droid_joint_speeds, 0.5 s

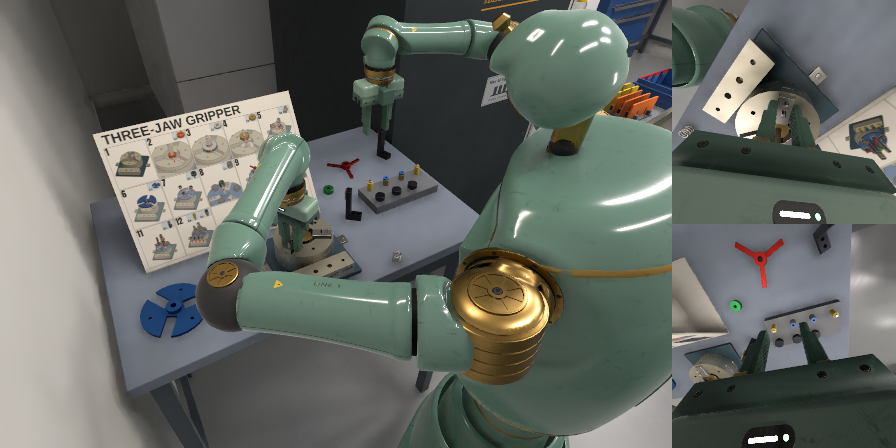R joints 119 48 -98 97 -115 115 39, 520 -258 173, 0 0 -100, -48 -88 0, 43. L joints 94 27 -82 98 125 -118 24, 504 102 75, 0 1 -100, 100 7 0, 19. Torso joints 260. Base. Camera 77 567 685, 42 -62 -67, -83 -56 0

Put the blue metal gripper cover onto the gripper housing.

[0.00, 0.00, 0.00, 0.00, 0.00, 0.00, 0.00, 0.61, 0.07, 0.01, 0.00, 0.00, 0.09, -0.03, 0.01, 0.62, 0.000, 0.000, 0.000, 0.000]
